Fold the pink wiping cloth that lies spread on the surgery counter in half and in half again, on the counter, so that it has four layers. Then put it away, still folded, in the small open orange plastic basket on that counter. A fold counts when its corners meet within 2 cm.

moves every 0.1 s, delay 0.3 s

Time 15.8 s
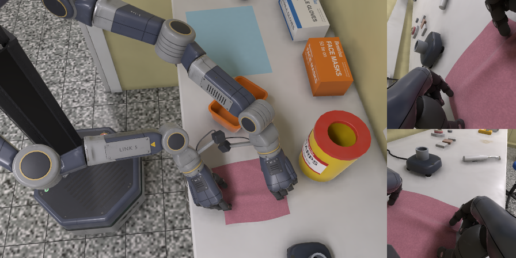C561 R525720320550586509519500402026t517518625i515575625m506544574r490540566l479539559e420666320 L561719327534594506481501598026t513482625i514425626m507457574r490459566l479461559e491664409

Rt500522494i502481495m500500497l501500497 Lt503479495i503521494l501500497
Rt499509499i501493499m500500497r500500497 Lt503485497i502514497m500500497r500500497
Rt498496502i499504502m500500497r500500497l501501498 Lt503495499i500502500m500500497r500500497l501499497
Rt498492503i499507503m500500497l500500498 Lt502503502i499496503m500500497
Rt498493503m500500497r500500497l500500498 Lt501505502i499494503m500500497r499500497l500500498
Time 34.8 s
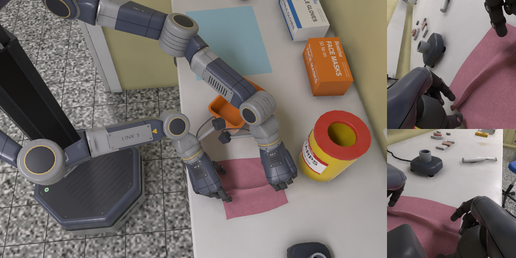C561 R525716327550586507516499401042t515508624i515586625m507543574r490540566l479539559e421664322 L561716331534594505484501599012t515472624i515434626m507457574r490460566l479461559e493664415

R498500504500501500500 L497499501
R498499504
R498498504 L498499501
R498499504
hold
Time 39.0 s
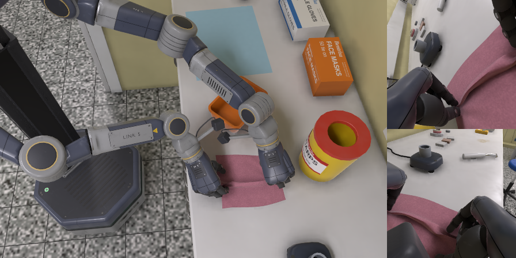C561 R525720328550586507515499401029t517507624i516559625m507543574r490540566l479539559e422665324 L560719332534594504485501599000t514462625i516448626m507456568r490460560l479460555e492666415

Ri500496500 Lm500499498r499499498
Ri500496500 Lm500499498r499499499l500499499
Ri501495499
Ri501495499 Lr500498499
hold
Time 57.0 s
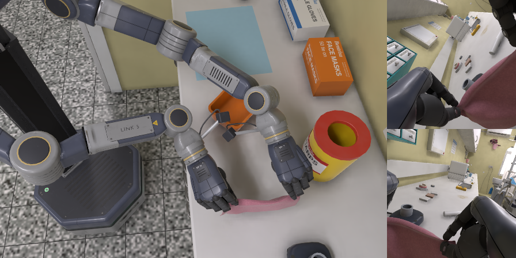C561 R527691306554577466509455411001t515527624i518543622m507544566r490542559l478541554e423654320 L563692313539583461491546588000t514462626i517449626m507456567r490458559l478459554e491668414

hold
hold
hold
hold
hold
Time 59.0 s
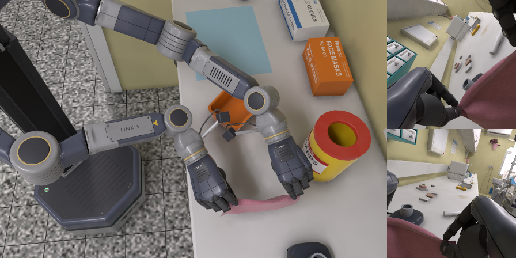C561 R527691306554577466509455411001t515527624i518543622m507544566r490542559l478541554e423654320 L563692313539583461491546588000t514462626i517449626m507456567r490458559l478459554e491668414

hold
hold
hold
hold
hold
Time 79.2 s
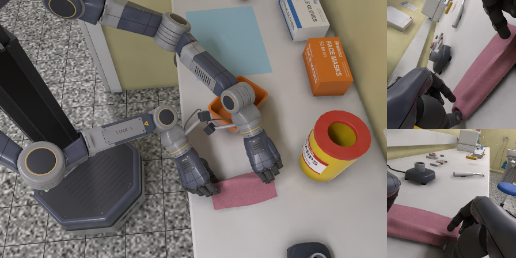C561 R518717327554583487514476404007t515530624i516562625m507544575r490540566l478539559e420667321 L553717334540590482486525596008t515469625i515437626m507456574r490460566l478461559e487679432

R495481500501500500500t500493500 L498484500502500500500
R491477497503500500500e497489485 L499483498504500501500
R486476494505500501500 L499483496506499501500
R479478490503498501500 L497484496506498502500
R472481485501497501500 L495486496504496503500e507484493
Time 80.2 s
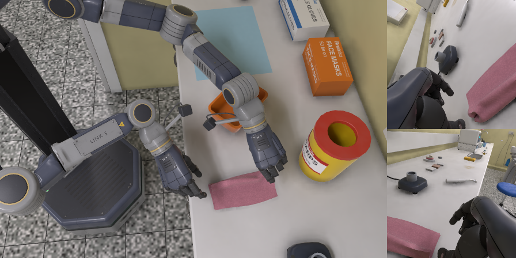C561 R505701321553585494519481404028t515517624i515577625m507544575r490540566l478539559e411662303 L552705333536593494479515597028t515483625i515423626m507456574r490460566l478461559e492669430

R459488477500492504500e455494471 L494495495500482506500
R461489479500493503500e455495476 L494496495499482506500
R464491481501494503500e457494481 L494497496498482506500
R466492482501495503500e458493484 L495498497498482506500
R467491483501495503500e460492488 L495498497498482505500
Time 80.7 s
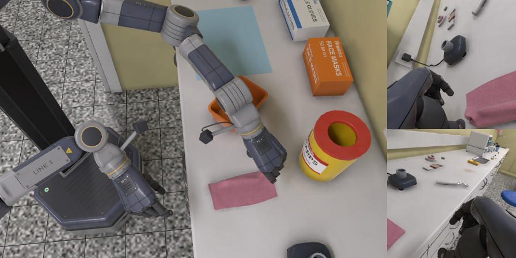C561 R484695308548588501535481408028t515517624i515577625m507544575r490540566l478539559e388658283 L550702331526597503450511586028t515483625i515423626m507456574r490460566l478461559e493665424

R469491484501495503500e459493490 L495498497498482504500
R470491484501495503500e459493493 L494498497498482504500
R471492485501495502500e460493496 L494499497498482504500
R472491485501495502500e460491498 L495500497498481503500
R473491486501495503500 L495501497498481502500
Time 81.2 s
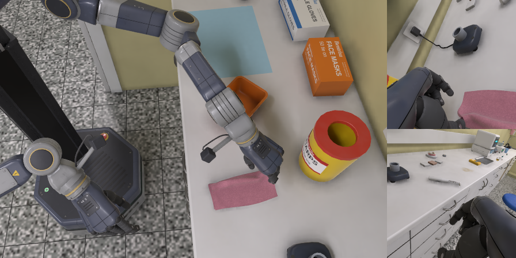C561 R465690298543590507546485412028t515517624i515577625m507544575r490540566l478539559e365655275 L547701329514599506423507564028t515483625i515423626m507456574r490460566l478461559e493664417

R474492486500495503500 L495501498498482502500
R475492488500496502500 L495501498498482502500
R476492488500496501500e467491506 L496502498498481502500
R476492488500496502500e469491507 L496503498498481501500
R477492488500496502500e471493508 L495503499498482501500
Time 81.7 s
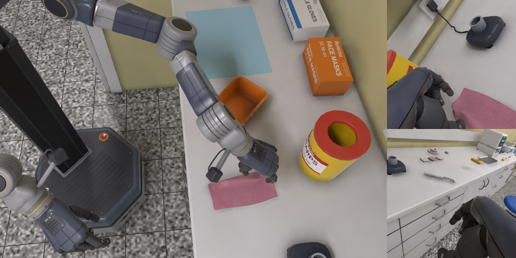C561 R450686290538592512554488417028t515517624i515577625m507544575r490540566l478539559e344650275 L544702327506600505406504533028t515483625i515423626m507456574r490460566l478461559e492663409

R478492489500496502500e474494509 L495503499498482501500
R479493490500496502500e477495510 L496503498498482501500
R483494492500497501500e482496509 L496502499498484501500
R487496494501498501500e486497506 L496503500499488500500
R492497497 L498502500500494500500
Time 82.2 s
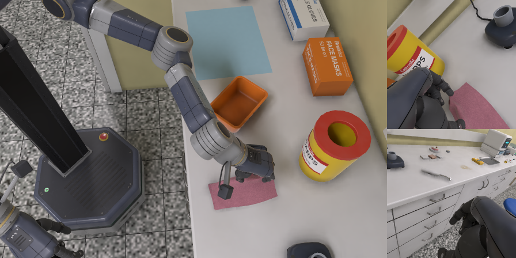C561 R437682283534593514561490421028t515517624i515577625m507544575r490540566l478539559e327646279 L542704326502600502400502498028t515483625i515423626m507456574r490460566l478461559e489661399

L500500501500498500500
hold
hold
hold
hold
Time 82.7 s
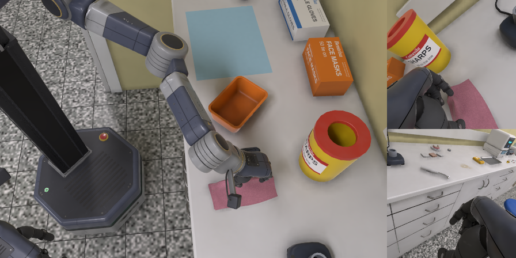C561 R431680280532593516564492423028t515517624i515577625m507544575r490540566l478539559e319645282 L541705325501600501402501479028t515483625i515423626m507456574r490460566l478461559e486660394

R500500502 L500500502
R501500502
hold
L500499502
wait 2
L498506502
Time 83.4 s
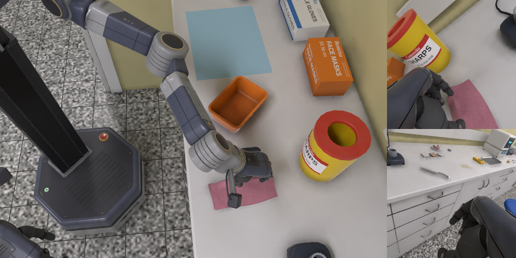C561 R432680280532593516564492423028t515517624i515577625m507544575r490540566l478539559e320645282 L541705325501600501402501479028t515483625i515423626m507456574r490460566l478461559e486660394

L497513502499501500500
L497518502499502501500
L497522502500502501500
L497523502
L497522502
L499515501
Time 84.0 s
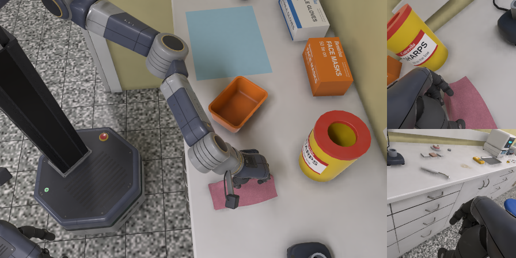C561 R431680280532593516564492423028t515517624i515577625m507544575r490540566l478539559e320645282 L540710325500600500402500481028t515483625i515423626m507456574r490460566l478461559e486663395

L500509501
L500504501
hold
Li500499500
hold
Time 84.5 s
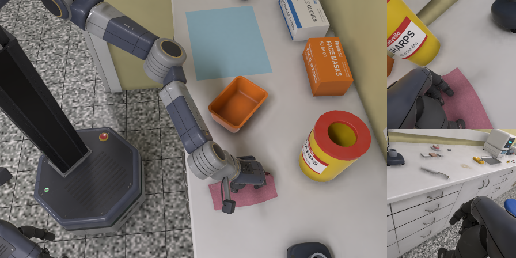C561 R431680280532593516564492423028t515517624i515577625m507544575r490540566l478539559e320645282 L540719326500600500402500482028t515483625i515424626m507456574r490460566l478461559e484667395

Lt500494500i500505500
Li500506500
hold
Lt501495500i501507500
Lt501495500i501507500
Li500507500
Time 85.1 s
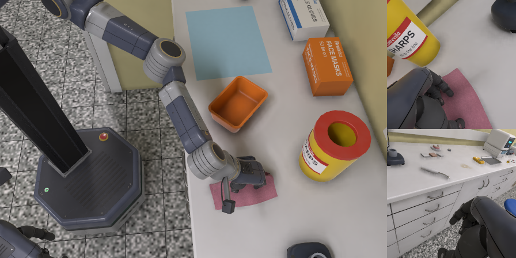C561 R431680280532593516564492423028t515517624i515577625m507544575r490540566l478539559e320645282 L540719325501600500402501482024t514481625i515426626m507456574r490460566l478461559e484667395

Lt500495500i500507500
Lt500495500i500507500
Lt500495500i501508500
Lt500495500i501508500
Lt500495500i501508500
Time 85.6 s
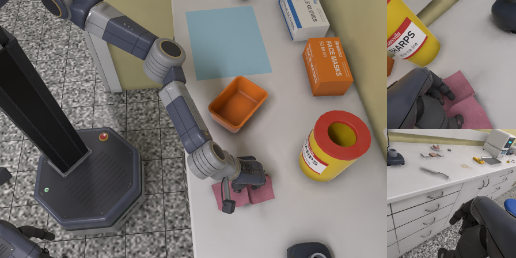C561 R431680280532593516564492423028t515517624i515577625m507544575r490540566l478539559e320645282 L540719325501600500402501482015t515475625i515433626m507456574r490460566l478461559e484667395

Lt500495500i501509499
Lt500494500i501509499
Lt500494499i501508498
Lt500494500i501506499
Lt500494499i501506498
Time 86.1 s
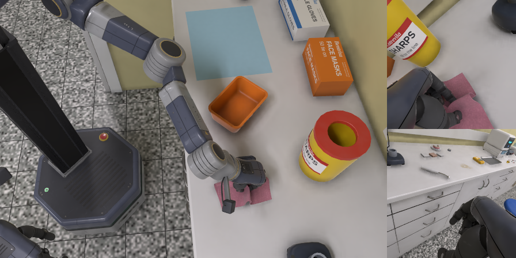C561 R431680280532593516564492423028t515517624i515577625m507544575r490540566l478539559e320645282 L540719326501600500402501482003t515468625i516443627m507456574r490460566l478461559e484667395

Lt501499500
Lt501495499i501503499
Lt501491497i501508497m500500498r500500499l501500499
L499504502t502486496i502512496m500500497r500500497l501500497
Lt502486495i502513495m500500497
Lm500500497r500500497
Lm500500497r500500497l501500498
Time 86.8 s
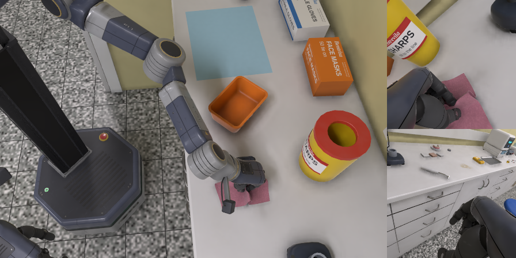C561 R431680280532593516564492423028t515517624i515577625m507544575r490540566l478539559e320645282 L539719325500600500402500482000t515464625i517448626m507456574r490460566l478461559e484667395

Lm500500497l501499498
Lm500500497r500500497l500499498
Lm500500497r500500497l500500498
Lm500500497l500500498
Lm500500497r500499498l500499498
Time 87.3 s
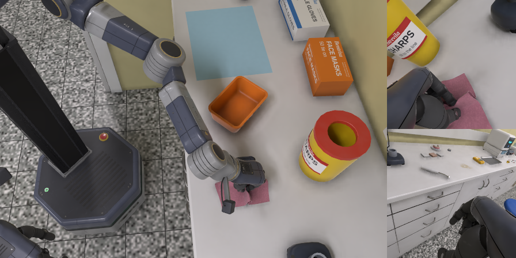C561 R431680280532593516564492423028t515517624i515577625m507544575r490540566l478539559e320645282 L539719325500600500402500482000t514464625i517449625m507456569r490460561l479460555e484667395

Lm500500497
L499502502m500499498r499499499l500499499
L500497502500500500500r499499499l500499499
L500491502500500499500m500499499e503494502
L501483502500500497500r500499499
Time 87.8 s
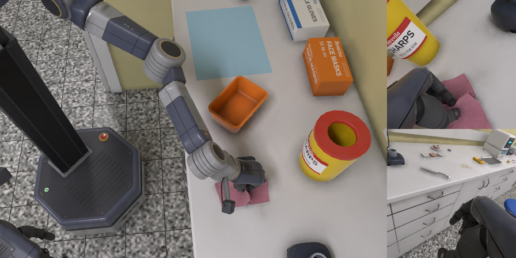C561 R431680280532593516564492423028t515517624i515577625m507544575r490540566l478539559e320645282 L539719325500600500402500482000t514464625i517449625m507456564r491459558l479459552e484667395

R499499502 L502478502501500496500r500499499
L504478503501500495500
L507478503501500493500r500499499
L511478504502500491500
L514479503502500488500
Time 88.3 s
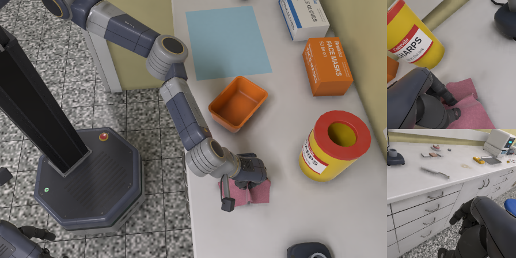C561 R432680280532593516564492423028t515517624i515577625m507544575r490540566l478539559e320645282 L540713326504600501402504482000t515464625i517449625m507455563r490458556l478458551e486665396

L517481504502500486500
L517484505503500485500
L515489505502500487500
L511493503501500491500
L506497502501500495500
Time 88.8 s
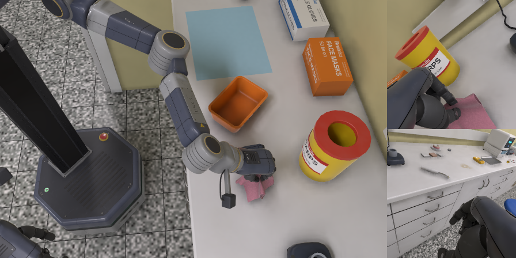C561 R431680280532593516564492423028t515517624i515577625m507544575r490540566l478539559e320645282 L548702327523597504404523482000t515464625i517449625m507455563r490457556l478458551e487661397

hold
hold
hold
hold
hold
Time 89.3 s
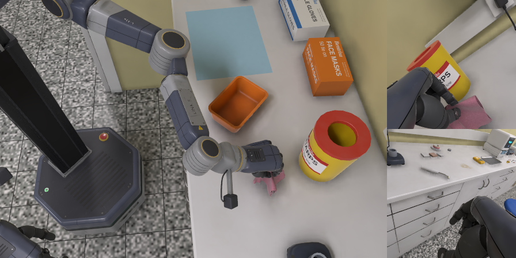C561 R432680280532593516564492423028t515517624i515577625m507544575r490540566l478539559e320645282 L553698328537593507409537483000t515463625i517449625m507455563r490457556l478458551e488661397

hold
hold
hold
hold
hold
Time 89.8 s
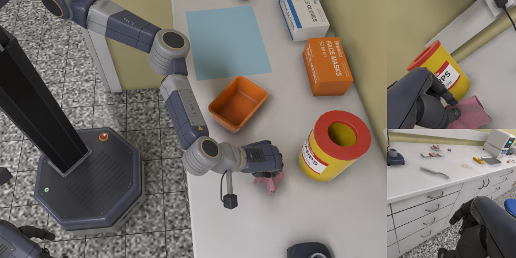C561 R431680280532593516564492423028t515517624i515577625m507544575r490540566l478539559e320645282 L553699328537593507409537483000t515463625i517449625m507455563r490457556l478458551e487661397

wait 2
L499499501500500496500
L498499501501500491500
L497499502503500486500e499501499
L497499501503500483500
L497499500503500482500
